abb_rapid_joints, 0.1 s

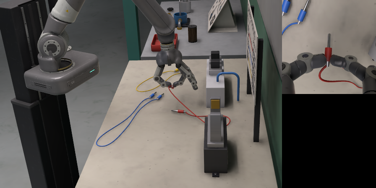R joints -37 27 2 118 -16 36 4, 447 293 94, 8 0 -100, 85 53 7, 6, tips 0 -17 159, 30 98 175, 0 12 161, -30 97 175. Torso joints 798. Base. Camera 1384 -1234 962, -53 72 -45, 83 55 -8
MoveAbsJ [-37.2,27.0,1.8,118.3,-16.4,36.1,3.7], vmax, fine, tool0;
g_MoveTo 5.7;
Set_thumb [0.0,-17.0,158.5];
Set_index [30.3,97.6,175.1];
Set_middle [0.0,12.0,161.0];
Set_ring [-30.3,96.9,175.0];
Set_torso [798.3];
Set_base [0.0,0.0,0.0];

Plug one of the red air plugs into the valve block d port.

MoveAbsJ [-49.3,26.3,-6.6,120.8,-19.9,30.6,23.7], vmax, fine, tool0;
g_MoveTo 0.0;
Set_thumb [0.0,0.5,147.0];
Set_index [30.3,96.2,175.8];
Set_middle [0.0,-16.0,140.5];
Set_ring [-30.3,96.5,175.4];
Set_base [0.1,0.0,0.0];
